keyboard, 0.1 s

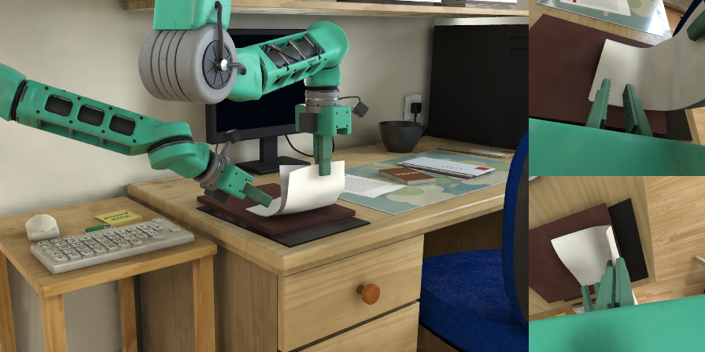R 111 267 1088, 2 100 -4, 55 -4 -83, 2. L 2 323 1122, 69 55 47, 56 0 -83, 22. Base. Camera 360, 0 23 97, 100 0 0

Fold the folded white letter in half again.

R> x2 L> a1 f4 w1
